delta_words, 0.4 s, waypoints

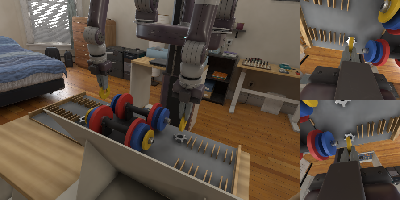R -185 307 766, 9 98 19, -88 -1 48, 9. L 152 307 552, 7 99 11, -88 1 47, 9. Base. Camera 455, 4 43 90, 100 -9 0

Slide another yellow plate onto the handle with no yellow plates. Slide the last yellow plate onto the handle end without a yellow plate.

R right 29 down 34 near 17 tipaway 0 close 9 L left 28 down 34 away 46 tipaway 4 tipright 2 close 9 B500500500
